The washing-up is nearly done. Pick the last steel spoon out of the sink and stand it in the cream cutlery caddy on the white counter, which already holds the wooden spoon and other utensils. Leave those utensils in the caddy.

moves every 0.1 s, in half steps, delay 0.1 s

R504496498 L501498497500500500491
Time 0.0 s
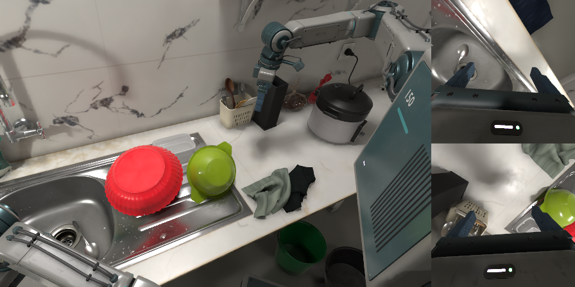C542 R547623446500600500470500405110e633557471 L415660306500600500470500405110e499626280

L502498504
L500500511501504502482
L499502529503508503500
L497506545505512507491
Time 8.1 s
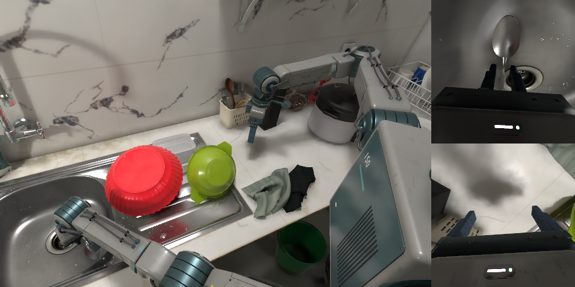C542 R547658446500600500470500405110e633592471 L409711358482597519429500430026e497645304

hold
L502496499500500500494
L503496497
L503496497500500500494
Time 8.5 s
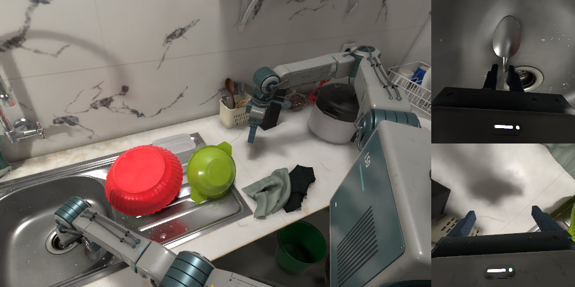C542 R547658446500600500470500405110e633592471 L409711358482597519429500430020e497645304

hold
L501498497500500500495
hold
L501496497500500500495
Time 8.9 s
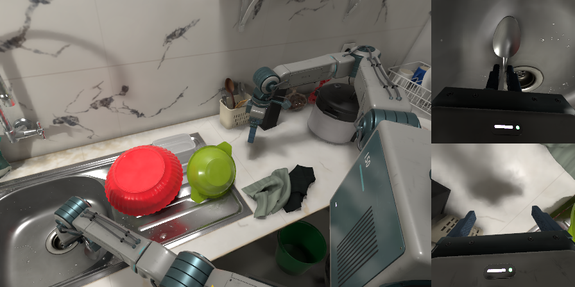C542 R547658446500600500470500405110e633592471 L409711358482597518429500430014e498645304

hold
L501496497501500502497
L503498497500500500497
hold
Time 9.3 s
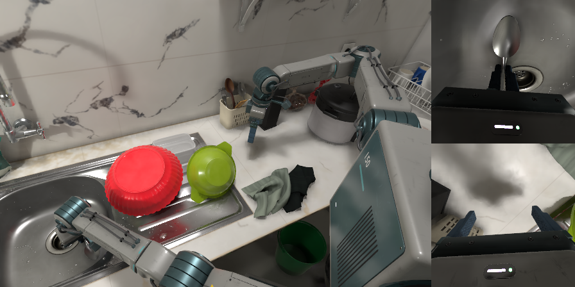C542 R547658446500600500470500405110e633592471 L409711358482597518429500430008e497645304

hold
hold
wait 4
R504494498 L502494499
R504488498e500498500 L502488499e498488501
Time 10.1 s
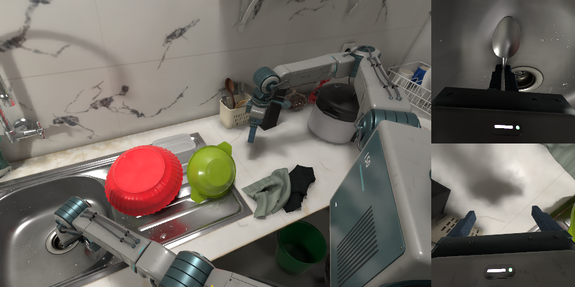C542 R547658446500600500470500405110e633592471 L409711358482597518429500430006e497645304

R504478498e500486500 L502476499e498476501
R504464498e502472499 L501462497e498462501
R504450498e500458500 L503450497e498454501
R504438498e500448500 L503438497e500452500
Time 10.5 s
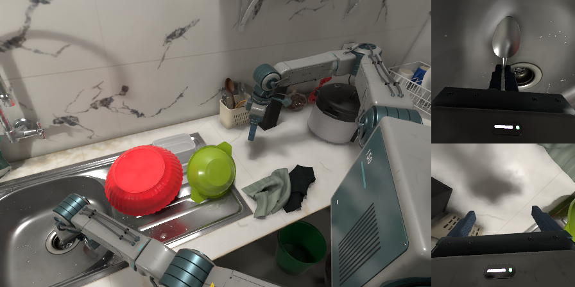C542 R547655446500600500470500405110e633590471 L409707358482597518429500430006e497642304

R504438498e500448500 L503438497e500450500
R504442498e500450500 L501442497e498448501
R506448498e500454500 L501448497e498446501
R506452498e500454500 L503452497e496446502
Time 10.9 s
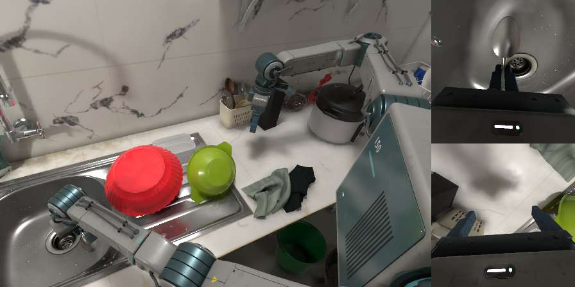C542 R547645446500600500470500405110e633581471 L409698358482597518429500430006e498635304

R506448498e500452500 L503448497e498444501
R506444498e500448500 L503444497e498442501
R504444498e500448500 L501444497e496440502
R504446500e500450500 L502446499e496442502
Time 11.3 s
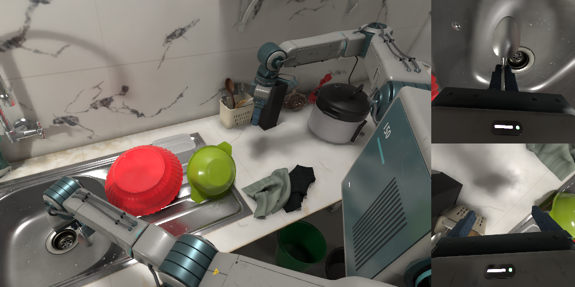C542 R547637446500600500470500405110e633573471 L409689358482597518429500430006e498627304

R504450500e500452500 L502450499e496444502
R504450500e500454500 L502450499e498446501
R506450498e500454500 L503450497e498446501
R506446498e500452500 L503446497e498444501
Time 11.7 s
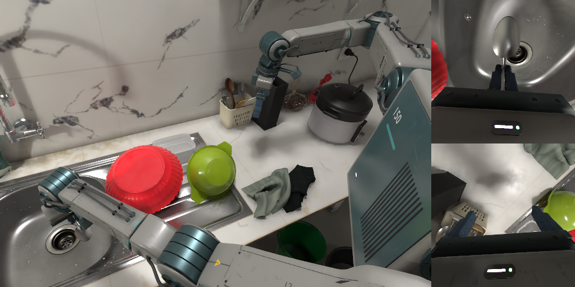C542 R547629446500600500470500405110e633565471 L409682358482597518429500430006e498619304

R506446498e500450500 L503444497e498442501
R506446498e500450500 L503444497e496442500
R504446498e500450500 L501446497e496442502
R504448498e500452500 L501448497e496444500
